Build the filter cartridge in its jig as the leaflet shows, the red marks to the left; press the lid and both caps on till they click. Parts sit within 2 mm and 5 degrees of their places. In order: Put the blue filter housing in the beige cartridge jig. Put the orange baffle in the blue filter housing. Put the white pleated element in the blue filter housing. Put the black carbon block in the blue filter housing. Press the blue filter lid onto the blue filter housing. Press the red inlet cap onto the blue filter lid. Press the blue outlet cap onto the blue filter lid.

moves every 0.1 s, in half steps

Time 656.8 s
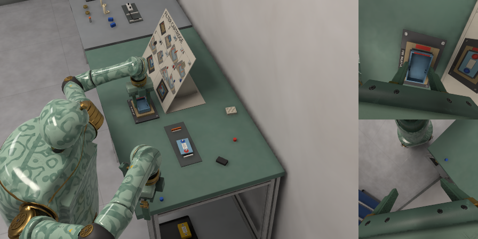C544 R464816478500600499520501598110e437761410 L441858640500600500595500532049e372821631

L498506501
L500506500
Le501510497
L498502501
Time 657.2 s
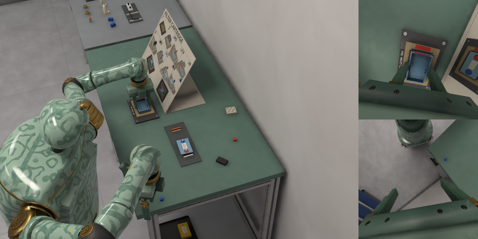C544 R464816478500600499520501598110e437761410 L441859640500600500595500532049e373822631

hold
hold
hold
L500500500500500500511
hold
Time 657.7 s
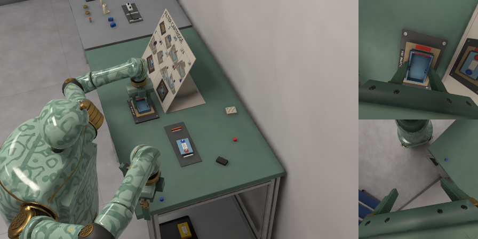C544 R464816477500600499520501598110e437761410 L441859640500600500595500532060e372823631

hold
hold
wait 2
L498488501
L499478498
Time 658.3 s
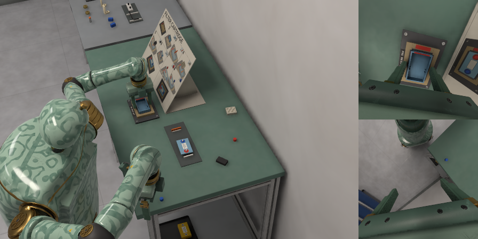C544 R464816478500600499520501598110e437761410 L441858640500600500595500532060e372822631

L508468491500492500500
L518462484500486500500
L529466472500478500500e527464519
L539474463500470500468e538470522
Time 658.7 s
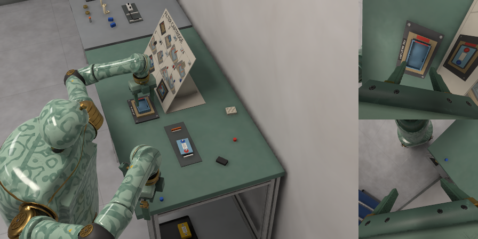C544 R464816478500600499520501598110e437761410 L446850635500600501589500545055e376814634

L546482458500458500500
L546488458499450498500
L545492457499446498500
L545494457497446499500e548472512
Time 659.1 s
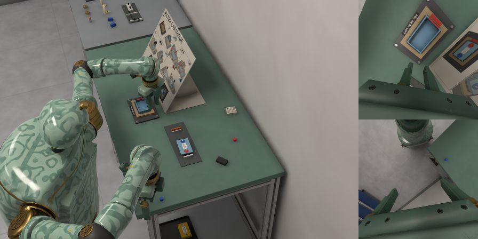C544 R464816478500600499520501598110e437761410 L456848626500600501566500575028e386806638

L547496456497446499500e555480510
L545500457500446500500e559480507
L546502458500446500500e558484505
L545504457499446498500
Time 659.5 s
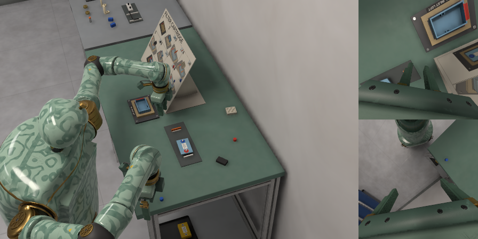C544 R464816478500600499520501598110e437761410 L467848617499600500530500595028e398802640

L545506457499446498500
L543510457499446498500
L542516460499448498500
L539520465499450498500
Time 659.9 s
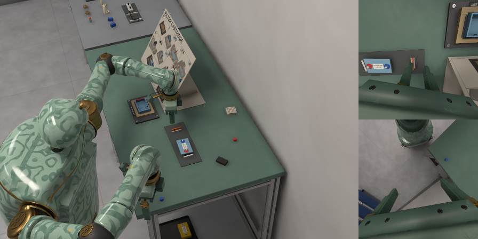C544 R464816477500600499520501598110e437761410 L476851608500600500490499599028e411799639

L528520475500460500500
L515518487500470500500
L505512494499480498500
L499506498499488498500
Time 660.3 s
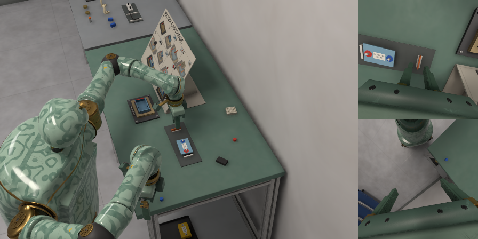C544 R464816478500600499520501598110e437761410 L480855605500600500469499595028e417798638

hold
hold
L500500500
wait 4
L498506501500500500488
